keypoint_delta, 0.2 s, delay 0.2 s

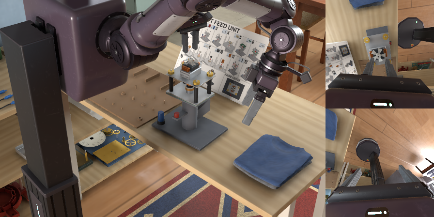R 208 705 1058, -39 91 -9, -15 -16 -98, 110. L 87 791 1597, 0 100 0, -84 0 -54, 32. Base. Camera 1914, -1 55 84, 100 1 0

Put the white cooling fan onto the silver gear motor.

R500500500500500499500500499 L468451467499500501499500501 B500500500
